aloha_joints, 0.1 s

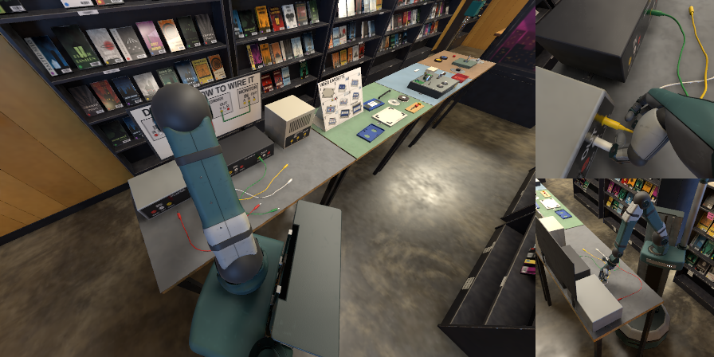R joints 49 27 138 -10 98, 368 -303 34, 72 8 -69, -50 -63 -60, 14, tips 17 26 106, 17 68 108, 6 43 74. Torso joints 665. Base. Head -75 52. Camera -40 100 750, 17 -60 -78, -96 -27 0
[0.850, 0.476, 2.410, -0.175, 1.716, 0.15, 0.017, 0.026, 0.106, 0.017, 0.068, 0.108, 0.006, 0.043, 0.074, 0.665, 0.000, 0.000, 0.000, -1.302, 0.899]

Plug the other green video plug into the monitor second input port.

[0.865, 0.407, 2.417, -0.085, 1.676, 0.15, 0.017, 0.025, 0.107, 0.017, 0.068, 0.108, 0.006, 0.043, 0.074, 0.665, 0.000, 0.000, 0.000, -1.299, 0.899]
